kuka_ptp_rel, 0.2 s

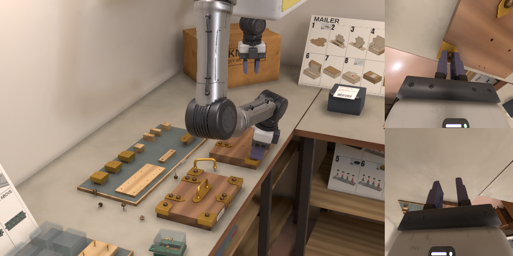R joints 29 79 -93 122 36 -48 -55, 197 -399 948, 0 0 -100, -86 -50 0, 30. L joints -7 24 -95 105 -22 -82 -64, -7 39 846, 22 -2 -97, 30 -95 9, 11. Torso joints 587. Base. Camera -539 1464 1648, 42 -80 -43, -89 -46 -1

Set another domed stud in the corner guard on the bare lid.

R: PTP_REL {A1 0.02, A2 -0.05, A3 0.01, A4 -0.01, A5 0.01, A6 -0.03, A7 0.01}
L: PTP_REL {A1 0.02, A2 0.05, A3 0.01, A4 0.03, A5 0.01, A6 0.01, A7 -0.01}
L: GRIP(25.9)
